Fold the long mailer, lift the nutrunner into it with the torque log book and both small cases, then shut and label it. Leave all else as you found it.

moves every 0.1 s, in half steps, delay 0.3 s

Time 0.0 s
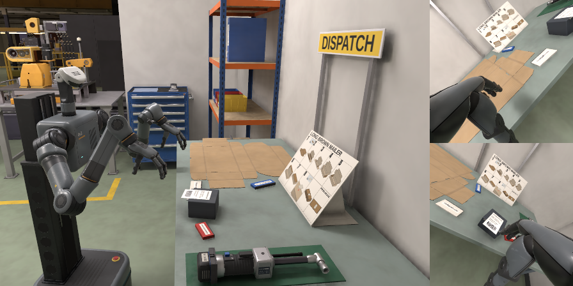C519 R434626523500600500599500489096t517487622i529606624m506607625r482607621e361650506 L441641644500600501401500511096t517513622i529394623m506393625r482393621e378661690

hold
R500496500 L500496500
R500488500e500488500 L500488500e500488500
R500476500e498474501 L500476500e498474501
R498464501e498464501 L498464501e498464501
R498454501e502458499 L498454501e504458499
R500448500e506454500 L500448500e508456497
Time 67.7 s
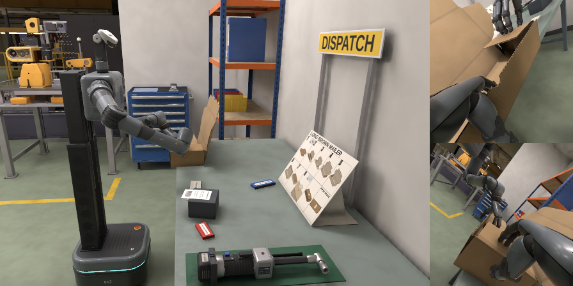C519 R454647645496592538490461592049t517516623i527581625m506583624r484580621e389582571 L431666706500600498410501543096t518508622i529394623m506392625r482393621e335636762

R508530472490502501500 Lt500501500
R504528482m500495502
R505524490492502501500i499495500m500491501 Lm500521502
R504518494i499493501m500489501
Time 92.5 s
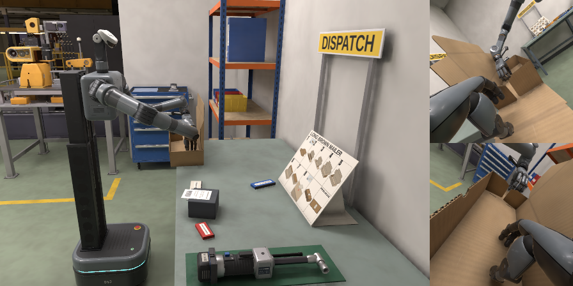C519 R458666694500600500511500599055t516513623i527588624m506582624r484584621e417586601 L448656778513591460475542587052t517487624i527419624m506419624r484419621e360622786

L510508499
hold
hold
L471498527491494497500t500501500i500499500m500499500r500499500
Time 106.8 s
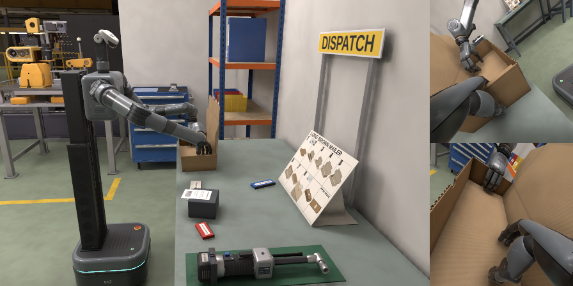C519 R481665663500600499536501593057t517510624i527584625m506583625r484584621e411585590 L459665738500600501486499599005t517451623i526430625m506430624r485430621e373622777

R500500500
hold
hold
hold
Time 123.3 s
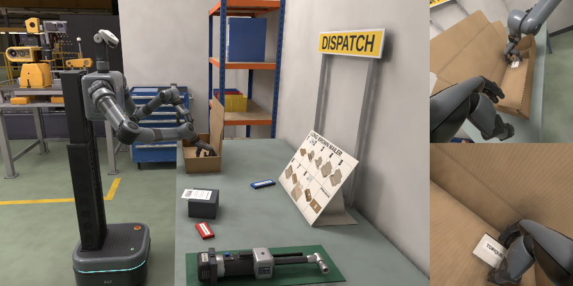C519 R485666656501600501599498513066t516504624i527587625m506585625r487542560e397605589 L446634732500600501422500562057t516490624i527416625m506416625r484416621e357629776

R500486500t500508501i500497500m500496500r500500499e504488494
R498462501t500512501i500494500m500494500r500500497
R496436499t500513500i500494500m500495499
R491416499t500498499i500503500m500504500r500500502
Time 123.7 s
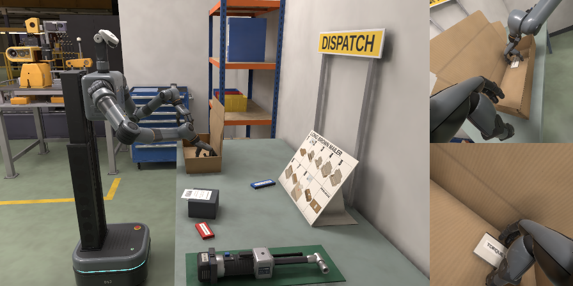C519 R485666656501600501599498513072t517501624i527589625m506589624r487540567e397605589 L446634732500600501422500562057t516490624i527416625m506416625r484416621e357629776

R488406496
R485404492500498500500
R484410484499494498500e495450466 L507486521499498498500
R484422472501490496500 L521462558496496495500
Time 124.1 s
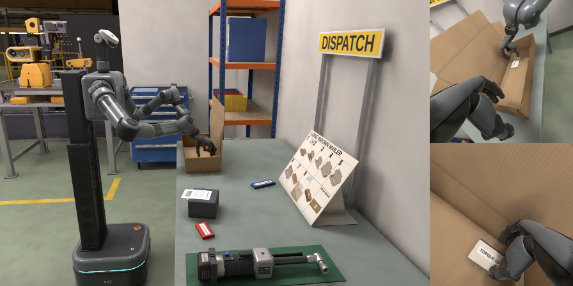C519 R484653656502600501599498513056t517512624i527584625m506584624r487540564e398599585 L446634732500600501422500562057t516490624i527416625m506416625r484416621e357629776

R485432461503488495500 L530448585496494493500
R487438454504486492500 L533444594496492493500
R485440450503486491500 L534442596496490493500e525482517
R485442448502486493500 L535440594495490491500
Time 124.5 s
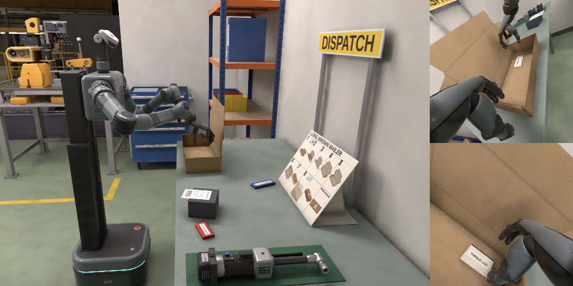C519 R481634652504600501598496517068t517505623i527589625m506589624r487540567e396589578 L449630738502600499421502561057t516490624i527416625m506416625r484416621e358628778

R485444448502486493500 L535440592495492491500
R485444450504484492500 L535442594496492493500
R486444452504484492500 L534442596496490493500
R486442452503486491500 L533442594495490491500
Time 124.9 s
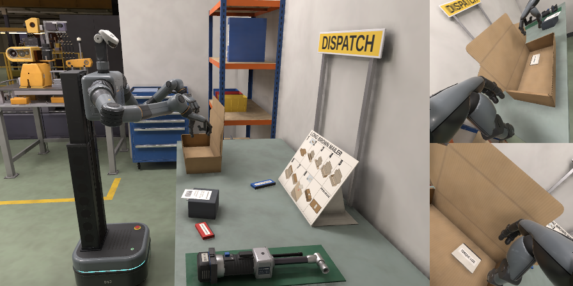C519 R478620642510599504596489527068t517505623i527589625m506589624r487540567e386577568 L457617758508600496417509555057t516490624i527416625m506416625r484416621e363623783

R485442450503486491500 L533442592497492491500
R484442451502484493500 L535440592497492491500
R490454463503488495500 L528454571496492493500
R497478484 L513480534
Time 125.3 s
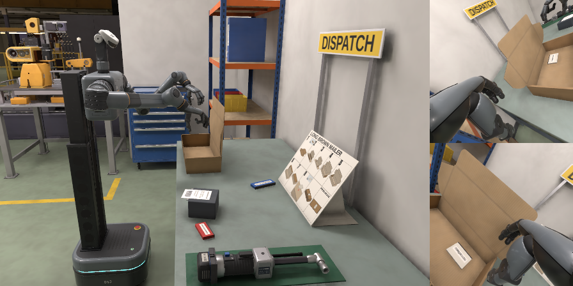C519 R475608631517598508591482538068t517505623i527589625m506589624r487540567e373558563 L465604779514599492415516549057t516490624i527416625m506417625r484416621e370616788

R501496496500500500500
L501500496
hold
hold
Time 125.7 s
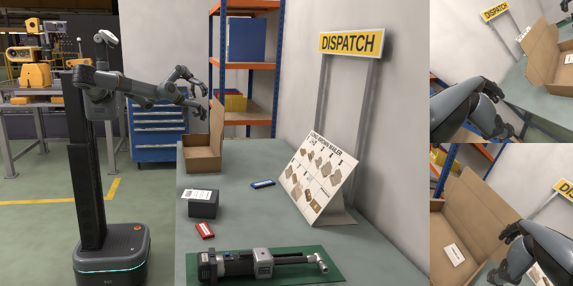C519 R473598624520597511586477545068t517505623i527589625m506589624r487540567e365539566 L470595794519598490413522545057t516490624i527416625m506417625r484416621e375608792

B501500499
B507500494
B520500483
B534499470
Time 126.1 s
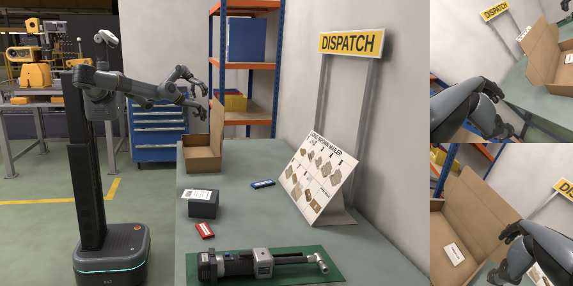C519 R473599623520597511586477545068t517505623i527589625m506589624r487540567e365539566 L470595793519598491413522545057t516490624i527416625m506417625r484416621e375609792

B545498460
R511508496 L515506495 B553498454
B558498453
B558497452
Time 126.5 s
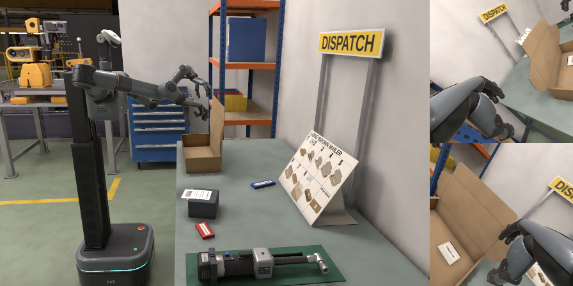C519 R476597617521597510588477541068t517505623i527589625m506589624r487540567e367539565 L482594787520597489416522549057t516490624i527416625m506417625r484416621e388609790

R497498499 B554498453
B547498461
B536499471
B523499481
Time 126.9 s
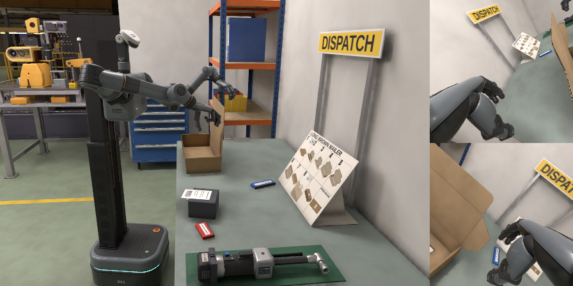C519 R491599596522597506594477527068t517505623i527589625m506589624r487540567e373538561 L522595764517598487424521561057t516490624i527416625m506417625r484416621e428608781

R492494507 L490496508 B510500494
R492494507 B509500505
B518500514
B532500521
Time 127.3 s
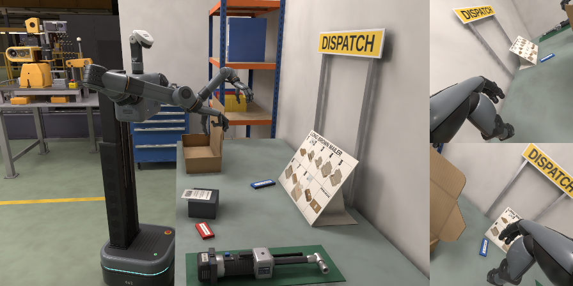C519 R499599581522597505596478518068t517505623i527589625m506589624r487540567e377538558 L546596744515598486430521568057t516490624i527416625m506417625r484416621e454608772

B544501528
R518510498 L518510496501500502500 B553501534
L507506502 B558502537
B559502537
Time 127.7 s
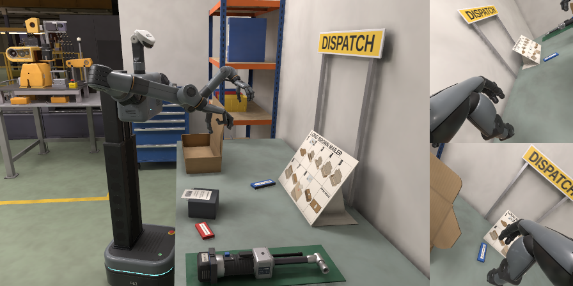C519 R507597584523597505595476521068t517505623i527589625m506589624r487540567e390539556 L548594750517597486428522566057t516490624i527416625m506417625r484416621e458609773

B556502536
B550501531
B542501526
B531501519
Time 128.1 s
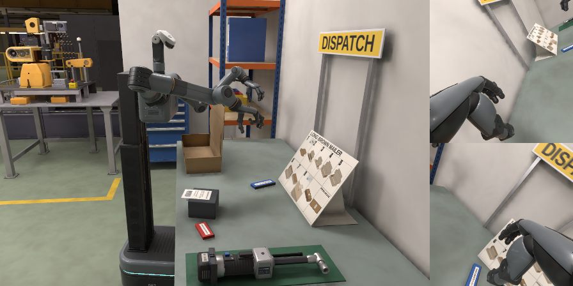C519 R544599595521597508592477531068t517505623i527589625m506589624r487540567e428539555 L567595764518598488421521557057t516490624i527416625m506417625r484416621e473609777

R493496498 L495496497 B517500511
hold
hold
hold
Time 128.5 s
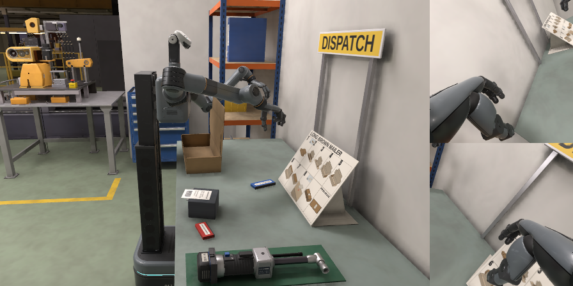C519 R570599606520597509589478539068t517505623i527589625m506589624r487540567e457539556 L579596776518598489416521551057t516490624i527416625m506417625r484416621e483609782

hold
R506504500
hold
hold
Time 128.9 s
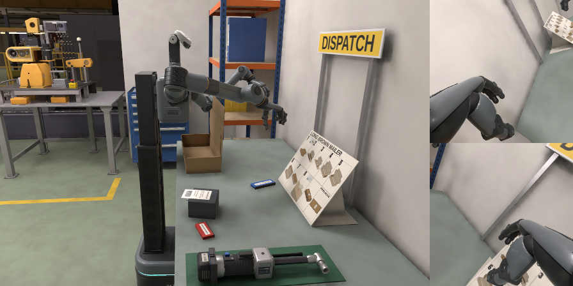C519 R570598607521597509589477539068t517505623i527589625m506589624r487540567e459539556 L578595777519598489416522550057t516490624i527416625m506417625r484416621e484609782

L496496499
hold
hold
R497522491496480501500t500503500m500499500
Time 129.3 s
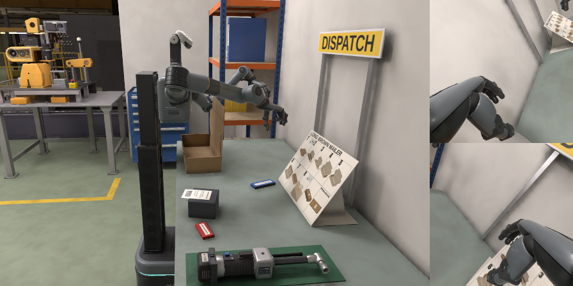C519 R571599607521597509589477539068t517505623i527589625m506589624r487540567e459539556 L579595777519598489416521550057t516490624i527416625m506417625r484416621e484609782

R489542480492460503500t500507500i500498500m500497500r500500499
R484550476492450503500t500501500i500499500m500498500r500500499
R481554475493444504500i500499500r500501500
R482556477493440504500r500500501
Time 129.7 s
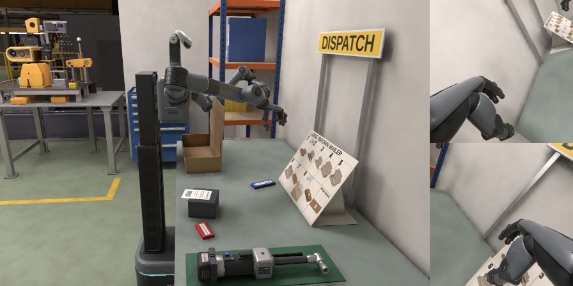C519 R570600606520598509587478545067t517505623i527589625m506589624r487540567e459539556 L579595777519598489416522550057t516490624i527416625m506417625r484416621e484609782

R482556477492440503500
R481558475491440503500
R481558475491440505500
R481558475491440505500
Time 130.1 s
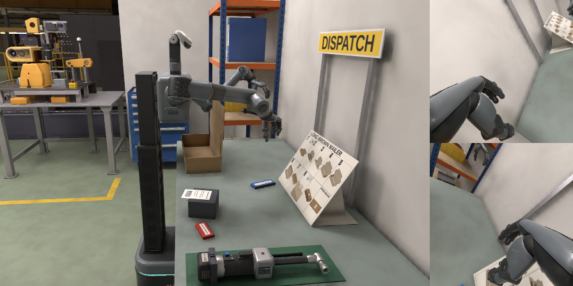C519 R566612601513598511562483577064t517507623i527587625m506587624r487541567e463550554 L579595777519598489416522550057t516490624i527416625m506417625r484416621e484609782

R481560475491440503500
R481560475491442503500
R483560474489442504500
R483558474489440504500
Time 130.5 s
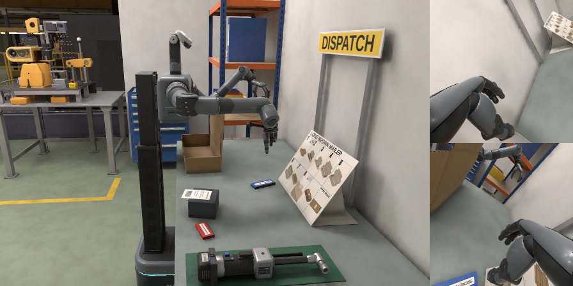C519 R562625595506599510521489597065t517506623i527587625m506587624r487540567e471566553 L579595777519598489416522550057t516490624i527416625m506417625r484416621e484609782

R482558477489440504500e544532523
R485546482491454503500e534518518
R494522489494478502500
hold
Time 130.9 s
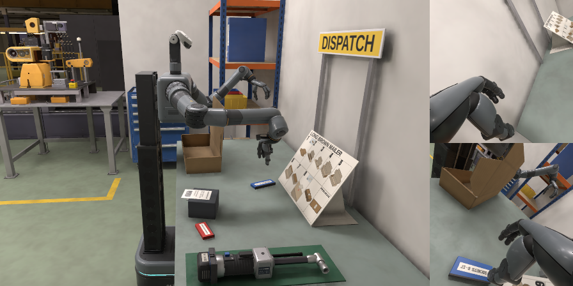C519 R558638590501600505476495597065t517506623i527587625m506587624r487540567e480578557 L579595777519598490416522550057t516490624i527416625m506417625r484416621e484609782

hold
hold
hold
hold
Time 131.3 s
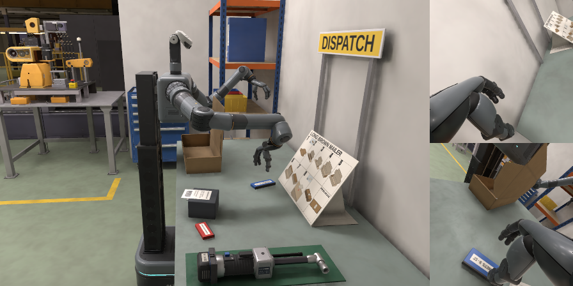C519 R556644587499600502456498590065t517506623i527587625m506587624r487540567e484580560 L579595777519598490416522550057t516490624i527416625m506417625r484416621e484609782

R501500497
hold
hold
hold
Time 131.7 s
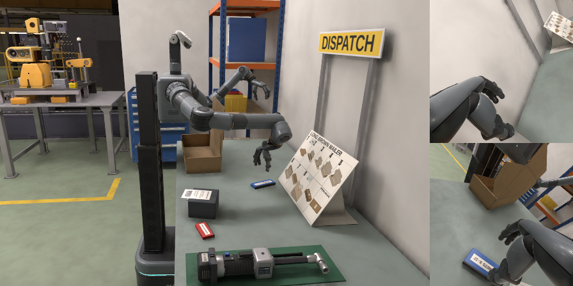C519 R556644587499600501456498590065t517506623i527587625m506587624r487540567e484580560 L579595777519598489416522550057t516490624i527416625m506417625r484416621e484609782

hold
Rt500495501i500505501m500503501r500499504
Rt500490501i501509501m500509501r500503526
Rt500486500i501515499m500515500r498529550
Rt500488498i501513497m500515499r496557548
Rt500490498i501508498m500511499r495557526
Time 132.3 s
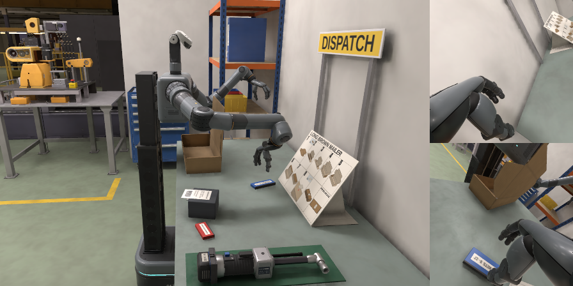C519 R556644587499600501456498590067t517505624i527589625m506588625r487540568e485580560 L579595777519598489416522550057t516490624i527416625m506417625r484416621e484609782

Rr496540504
Rr498516498
Rr499508498
R500516500t500506502i499495501m500494500r500495499
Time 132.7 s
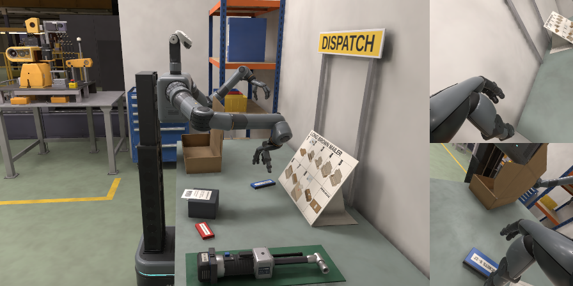C519 R556644587499600501456498590096t517490623i529605624m506605625r484588623e485580560 L579595777519598489416522550057t516490624i527416625m506417625r484416621e484609782

R502546499500502500500t500512502i499490501m500488500r501489500
R504566499t500516502i499489501m500488500r501488500
R505566496500502500500t500513500i499488500m500488500r501488500
R505558496499502498500t500502500i500499500m500499500r500496500
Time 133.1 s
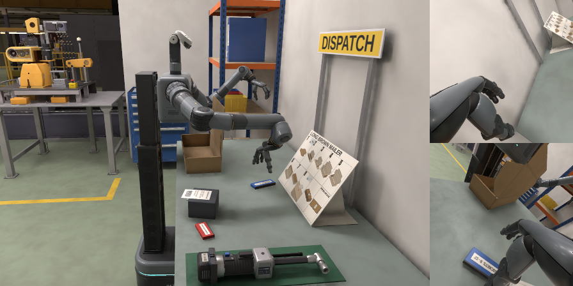C519 R556646587499600501456498590096t517488622i529604624m506606624r482604621e485581560 L579595777519598489416522550057t516490624i527416625m506417625r484416621e484609782

R503548497499502498500t500503500i500496500m500497500r500496500
R501538497m500498500r500498500
R500532500i500496500m500495500
R501522502t500499500i500501500m500499500
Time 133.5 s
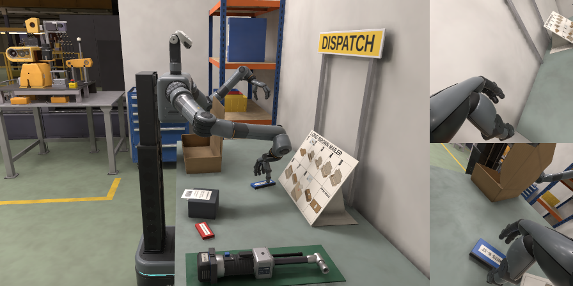C519 R557659586499600502458498591071t517504624i528591625m506592625r484589621e487588563 L579595777519598490416521550057t516490624i527416625m506417625r484416621e484609782

Rt500505500i500497500m500498500
R500500500t500512500i500493500m500497500
Rt500515499i499491500m500496500
Rt501514499i499491500m500494500
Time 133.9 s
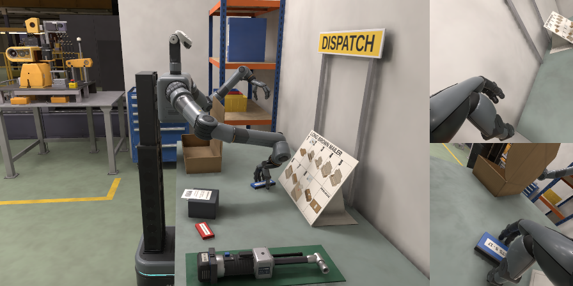C519 R557667586499600502458498591068t517505624i527589625m506589625r484587621e488591565 L579595777519598489416522550057t516490624i527416625m506417625r484416621e484609782

Rt500497500i500498500r500495500
R500498500t500499500m500495500
Rt499501500i500502500m500495500r500495500
Rt500503500m500495500r500495500
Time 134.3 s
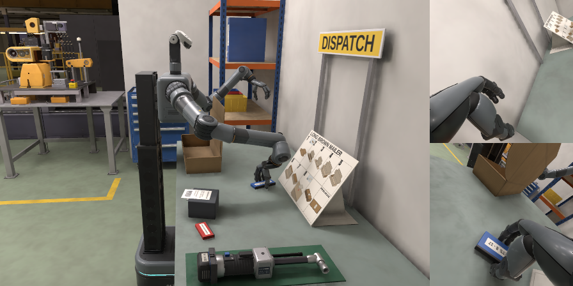C519 R557667586500600501458499591048t517518624i527581625m506585625r484587621e488591565 L579595777519598489416522550057t516490624i527416625m506417625r484416621e484609782

Rt500503500m500499500r500495500
Rt500503500m500501500r500495500
Rt500501500i500499500m500499500r500495500
Rt500507499i500495500m500497500r500499500
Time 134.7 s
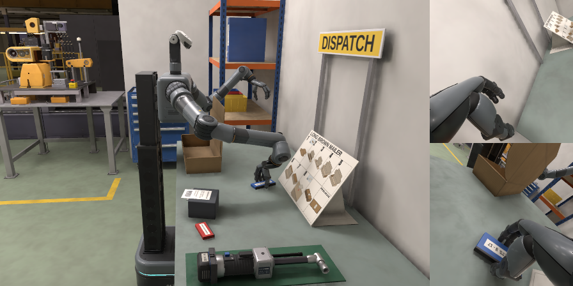C519 R557667586499600501458499591046t517519624i527582625m506579625r484581621e488591565 L579595777519598489416522550057t516490624i527416625m506417625r484416621e484609782

Rt501513497i499492499m500495499r500498500
Rt501515497i499492499m500495499r500497499
Rt501515497i499492499m500493499
hold
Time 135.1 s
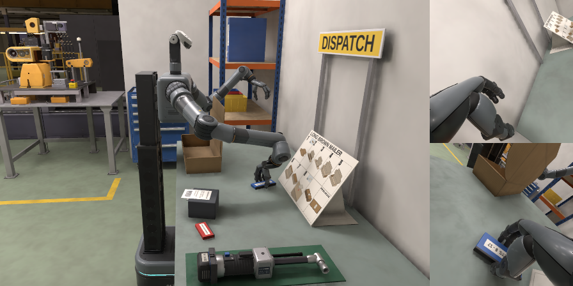C519 R557667586499600501458499591044t517519624i527580625m506579625r485578621e488591565 L579595777519598489416522550057t516490624i527416625m506417625r484416621e484609782

hold
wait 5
R500486500
R498470501
R498458501
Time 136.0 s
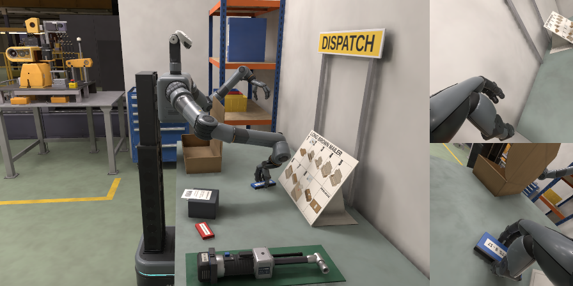C519 R557667586499600501458499591040t517521623i526577625m506578625r485578621e488591565 L579595777519598489416522550057t516490624i527416625m506417625r484416621e484609782

R498450501
R503440501500502500500e496468487
R509430501500504500500
R516420503500508500500
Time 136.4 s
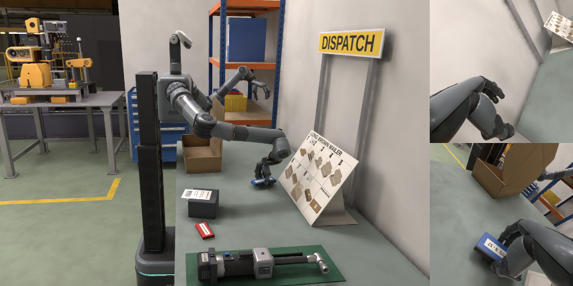C519 R557661586500600501458499591040t517521623i526577625m506577625r485578621e487589564 L579595777519598489416521550057t516490624i527416625m506417625r484416621e484609782

R518420504501510502500
R511450503
R504482501500502500500
hold
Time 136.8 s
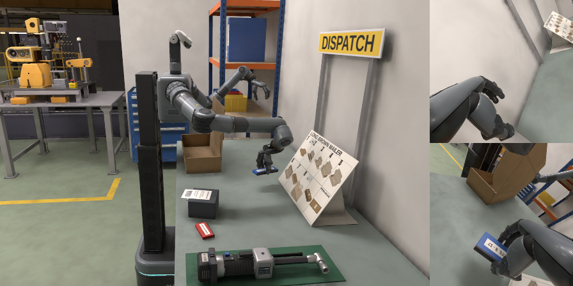C519 R559646587500600501462499592040t517521623i526577625m506577625r485578621e486582561 L579595777519598489416522550057t516490624i527416625m506417625r484416621e484608782

hold
hold
hold
B497500498
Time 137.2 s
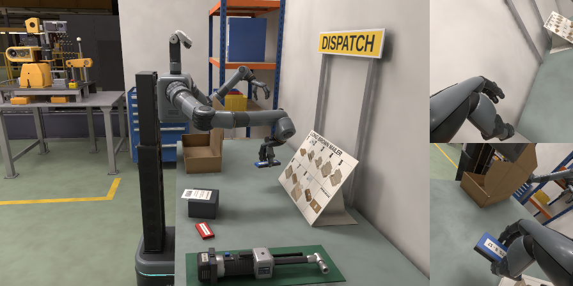C519 R561639587499600501464499593040t517521623i526577625m506577625r485578621e487580561 L579595777519598489416522550057t516490624i527416625m506417625r484416621e484609782

B489500491
B478500482
Rt500515497r500498500 B467501471
R489494497 L488492496 B456502461
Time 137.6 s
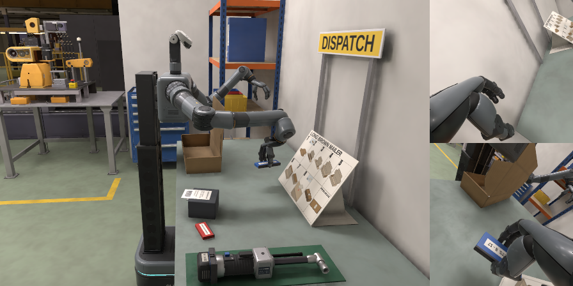C519 R560640587499600501464499593040t517521623i526577625m506577625r485578621e486580561 L579595776519598489416521551057t516490624i527416625m506417625r484416621e483608782

R490496495 B448503455
L495496497 B442503453
B438503451
B436504450
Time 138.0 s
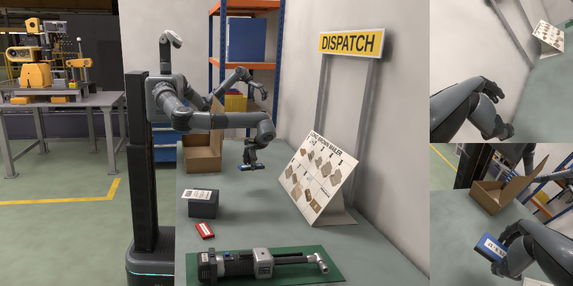C519 R535640576499600501473499596040t517521623i526577625m506578625r485578621e464580557 L570595763517598488421521558057t516490624i527416625m506417625r484416621e477608778

B437504450
B440503454
B445503460
B451502464
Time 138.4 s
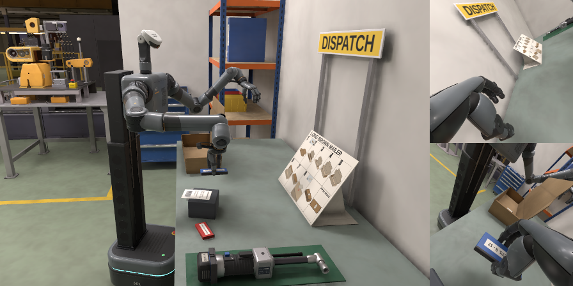C519 R490640562500600501488499599040t517521623i526577625m506578625r485578621e418580555 L554595741516598485431521569057t516490624i527416625m506417625r484416621e464608771

B460502471
R505500503 B471501480
B482501488
R509502501 L507504502
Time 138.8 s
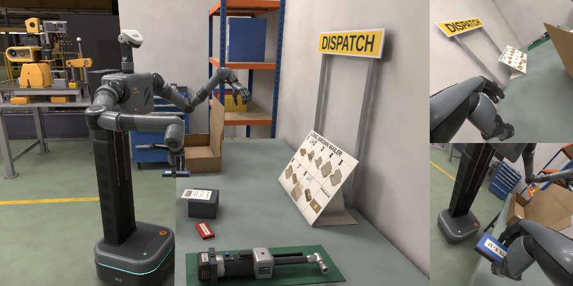C519 R451640556500600501500499600040t517521623i526577625m506578625r485578621e376580558 L537595726514598483440522577057t516490624i527416625m506417625r484416621e452608766

hold
hold
hold
hold
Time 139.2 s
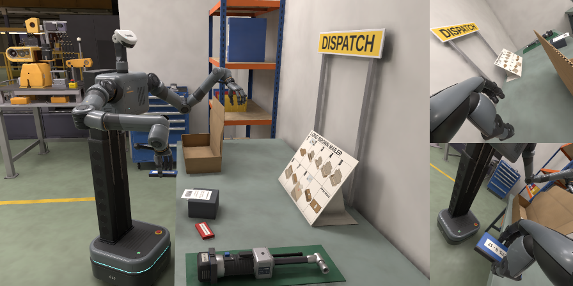C519 R441640556500600501504499600040t517521623i526577625m506578625r485578621e362580561 L532594724514598483443522579057t516490624i527416625m506417625r484416621e447609765

R499496509500502500500 B500500500
R520492548500518500500
R542488589500536500500
R549486608500544500500
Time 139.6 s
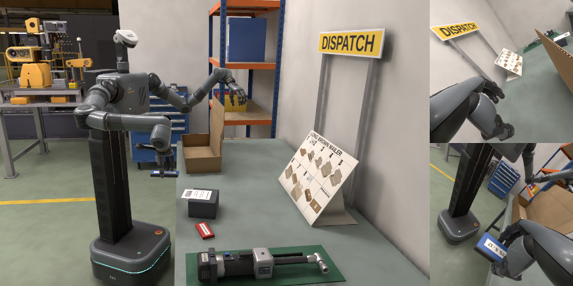C519 R442640556500600501504499600040t517521623i526577625m506578625r485578621e363580561 L532595724513598483443522579057t516490624i527416625m506417625r484416621e447608766

R545484611500546500500
R544484612498546501500e493492498
R542486613500548500500e502496499
R542488615500550500500e509504501
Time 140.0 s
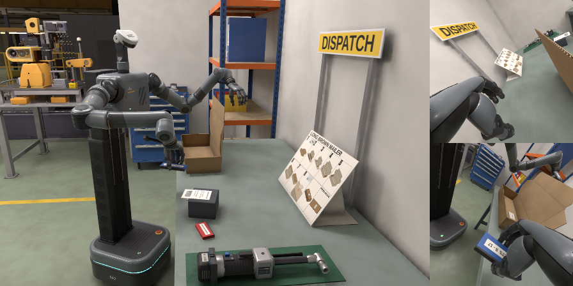C519 R451638576499600501530500595040t517521623i526577625m506578625r485578621e360580561 L533595724513598483442521579057t516490624i527416625m506417625r484416621e447608766

R543490616500548500500e522510503
R542490615499548498500
R542492615499548498500
R542496615499548498500
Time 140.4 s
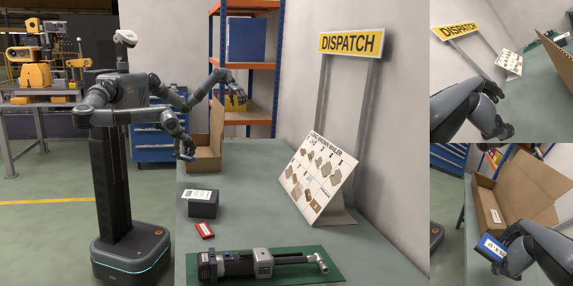C519 R460635600498600500562502578040t517521623i526577625m506578625r485578621e361580561 L532595724513598483443521579057t516490624i527416625m506417625r484416621e447608766

R546500613499548496500
R548502613501546496500
R550504612501544496500
R552506611498542494500
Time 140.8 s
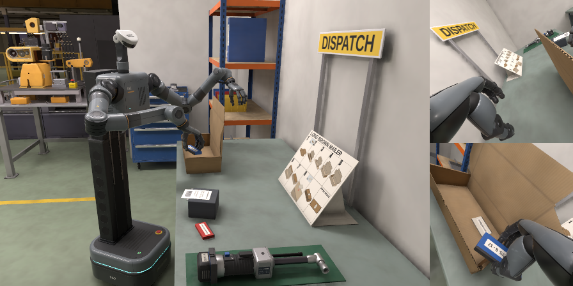C519 R469634625497600500586502551040t517521623i526577625m506578625r485578621e372587564 L532595724513598483443521579057t516490624i527416625m506417625r484416621e447608766

R551506601498538494500
R531504561501522496500
R509502520
hold
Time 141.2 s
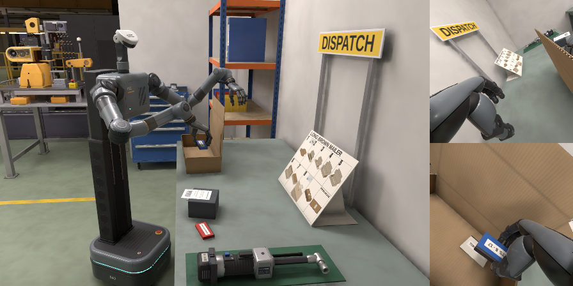C519 R480636649500600500598500521040t517521623i526577625m506578625r485578621e391601578 L532595724513598483442521579057t516490624i527416625m506417625r484416621e447608766

R497498497499500498500
hold
R503504503
R509528509
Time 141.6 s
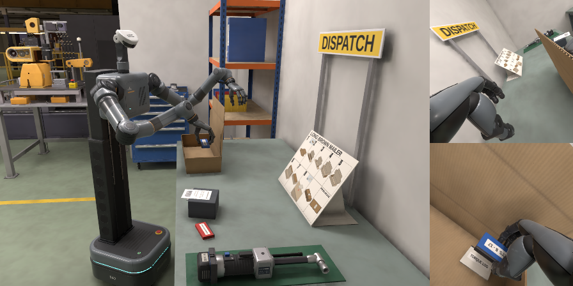C519 R483636654501600501599499514040t516521623i526577625m506578625r485578621e397604585 L532595724513598483443522579057t516490624i527416625m506417625r484416621e447608766

R513554513
R511570509
R506576506t501515497i500494499m500493498
R501572504
